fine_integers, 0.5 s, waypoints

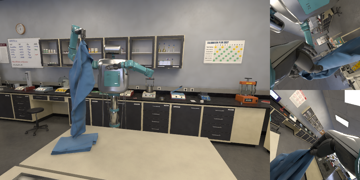R 498 -165 1013, 42 26 -87, 58 66 48, 0, tips 14 36 125, 21 47 125, 2 47 126. L 433 29 762, 54 -81 -21, 80 57 -15, 46, tips 15 -16 125, 21 -77 125, 4 -78 125. Base. Camera 1653 342 778, -98 -4 -18, -4 100 1
49775,-16469,101265,10243,25762,5836,0,1381,3646,12509,2093,4740,12469,223,4685,12556,43280,2934,76244,7486,17053,-8097,4625,1506,-1626,12456,2065,-7739,12534,401,-7762,12531,0,0,0

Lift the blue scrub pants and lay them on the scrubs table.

49690,-16205,101404,10236,25750,5809,0,1852,6735,11137,1868,2854,11540,554,3711,11975,43229,3161,76249,7477,17042,-8111,4603,1514,-1664,12465,2071,-7769,12531,398,-7753,12533,-81,14934,1197
